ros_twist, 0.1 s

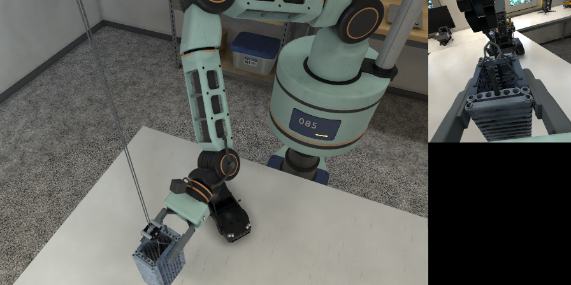R 729 -218 996, 97 -18 -18, -18 -98 0, 55. Camera 926 -9 1614, -61 -26 -74, -39 92 0

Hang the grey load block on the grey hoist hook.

twist: {linear: {x: 0.005, y: -0.003, z: -0.016}, angular: {x: 0.00, y: 0.00, z: 0.00}}
gripper: {position: 0.047}
